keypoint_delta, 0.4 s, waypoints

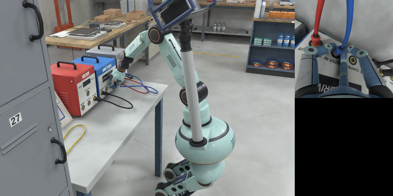R -244 775 1730, -42 89 17, -37 0 -93, 13, tips 0 -30 145, 7 1 146, -5 3 146. Base. Camera 1696, -1 45 89, 100 1 0

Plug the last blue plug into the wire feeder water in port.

R500499501504500505499500493t500492502i499502499m500501499 B500500500
